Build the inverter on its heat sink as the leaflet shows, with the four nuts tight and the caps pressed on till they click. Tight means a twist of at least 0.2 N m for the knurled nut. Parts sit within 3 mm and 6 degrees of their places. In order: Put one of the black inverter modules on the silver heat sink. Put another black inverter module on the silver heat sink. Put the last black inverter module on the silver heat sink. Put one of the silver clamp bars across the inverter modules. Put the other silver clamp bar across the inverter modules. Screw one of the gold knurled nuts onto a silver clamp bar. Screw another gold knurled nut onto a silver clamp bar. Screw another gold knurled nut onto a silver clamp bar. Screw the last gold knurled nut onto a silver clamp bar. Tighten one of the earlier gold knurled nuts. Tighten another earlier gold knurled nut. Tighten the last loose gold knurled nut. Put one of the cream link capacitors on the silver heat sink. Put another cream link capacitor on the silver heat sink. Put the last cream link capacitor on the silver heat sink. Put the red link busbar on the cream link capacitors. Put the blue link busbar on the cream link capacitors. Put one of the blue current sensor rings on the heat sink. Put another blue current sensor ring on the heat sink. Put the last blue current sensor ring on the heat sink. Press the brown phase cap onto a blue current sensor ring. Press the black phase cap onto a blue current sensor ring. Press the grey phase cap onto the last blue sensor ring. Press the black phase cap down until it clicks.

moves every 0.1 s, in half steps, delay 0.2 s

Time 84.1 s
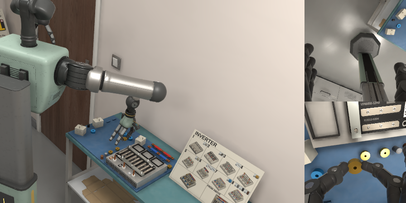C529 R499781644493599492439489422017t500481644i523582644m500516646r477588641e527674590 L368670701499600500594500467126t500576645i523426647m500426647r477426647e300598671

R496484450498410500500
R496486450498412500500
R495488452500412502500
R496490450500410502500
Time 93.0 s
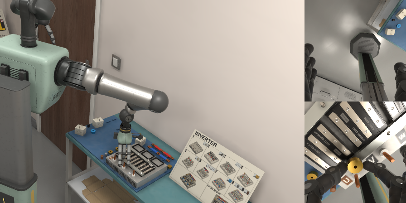C529 R498784611503599490532490406024t500478644i523578645m500520646r477588641e527672564 L368670701499600500594500467126t500576645i523426647m500426647r477426647e300598671

R498498500500400502500t500499501i500524484m500500501r500515488
R496500497500434502500t500502501i500521486m500497501
R498498500t500503501
R498498498500496500500m500497500
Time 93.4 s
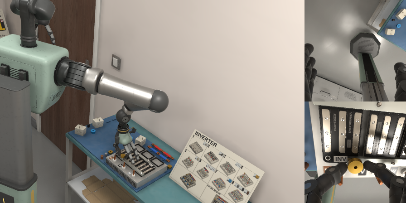C529 R498784610509599495588489454025t500478644i523592637m500521646r477595636e527671563 L368670701499600500594500467126t500576645i523426647m500426647r477426647e300598671

Rt500503499i500501499m500492497r500502498
Rt500509496i500495504m500483493r500499501
R498498500500506500500t500514494i500494505m500477489r500495504
R496498499500542498500t500513495i500494505m500478491r500493505
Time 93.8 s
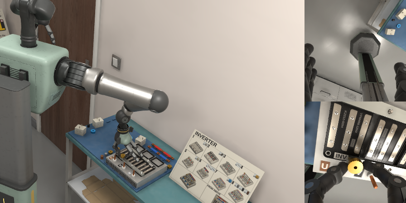C529 R498784610509599495590490459020t500480645i523602630m500518646r477600632e527671563 L368670701499600500594500467126t500576645i523426647m500426647r477426647e300598671

R496498499500582498500t500515494i500494505m500476489r500493505
R498498500500600500500t500516494i500493505m500475489r500493505
R498498500500606500500t500515494i500493505r500493504
R498498500500606498500i500493504r500493504
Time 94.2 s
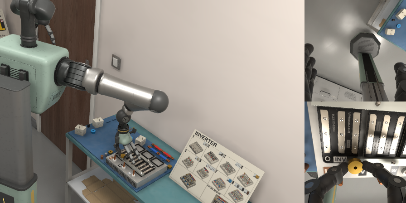C529 R498784610507599492566490425018t500481644i523594636m500517646r477592637e527672564 L368670701499600500594500467126t500576645i523426647m500426647r477426647e300598671

R498498500500606498500i500493504m500476489r500494503
R498498498500608498500t500514495i500494504r500494503
R498498498500606498500i500493503m500477490r500494503
R496498497498604500500i500496502r500494503
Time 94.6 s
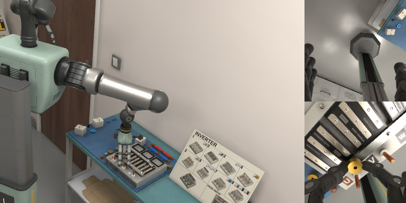C529 R498784611499599490491490401018t500481644i523586641m500517646r477584642e527671563 L368670701499600500594500467126t500576645i523426647m500426647r477426647e300598671

R496498497500606500500
R496498497500606500500t500514495i500497501m500479491
R496498497500606500500
R496498497500606500500t500513495m500480492
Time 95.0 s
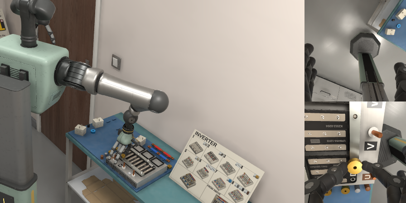C529 R499784611492599494422490438018t500481644i523581644m500516646r477578645e526668559 L368670701499600500594500467126t500576645i523426647m500426647r477426647e300598671

R496498497500606498500
R496498497500606498500m500481492
R496498497500606500500t500512495
R495498497500606500500m500482493
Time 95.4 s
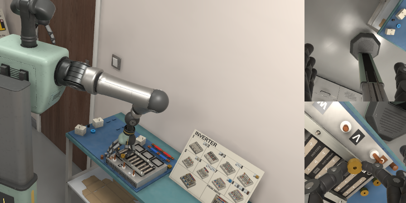C529 R499784611490599502401490514018t500480644i523578645m500516646r477578645e525665554 L368670701499600500594500467126t500576645i523426647m500426647r477426647e300598671

R494498499500608500500t500512496
R494498499500604500500t500513495
R494498499500606498500
R494498499500608498500
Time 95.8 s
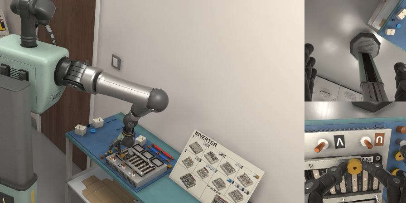C529 R499784611494599508442490581018t500480644i523578645m500516646r477578645e525663551 L368670701499600500594500467126t500576645i523426647m500426647r477426647e300598671

R494498499500606500500
R494498499500606500500
R494498499500608498500
R494498499500606498500
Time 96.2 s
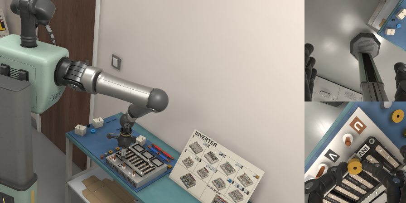C529 R499784611501599510519490598018t500480644i523578645m500516646r477578645e525664552 L368670701499600500594500467126t500576645i523426647m500426647r477426647e300598671

R496498501500598498500
R496498501500562498500
R496498499500524500500t500511496
R496498499500504500500
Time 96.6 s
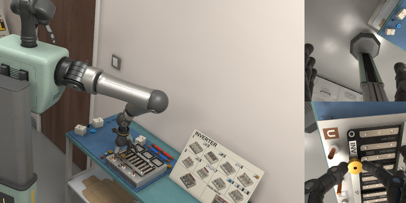C529 R499784611508599506581490558018t500481644i523578645m500517646r477578645e525667555 L368670701499600500594500467126t500576645i523426647m500426647r477426647e300598671

hold
Rt500509497m500486495
Rt500503499m500494498
R496498499500494500500t500499500m500500501
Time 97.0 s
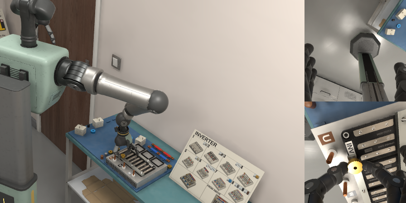C529 R499784610509599506583490554018t500481644i523578645m500517646r477578645e525667555 L368670701499600500594500467126t500576645i523426647m500426647r477426647e300598671

R496498499500458500500m500501500
R498498500500416500500t500499500
R498498498500398500500t500499500m500500499
R500498498500396500500t500498500m500501499
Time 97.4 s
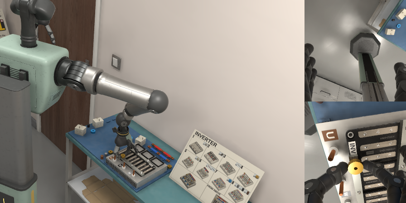C529 R498784611506599508561490578022t500479644i523578645m500519647r477578645e525666554 L368670701499600500594500467126t500576645i523426647m500426647r477426647e300598671

R500498500500394502500t500498500
R500498498500394502500
R500498498502392500500
R498500500502396500500i500506497m500502500r500506497
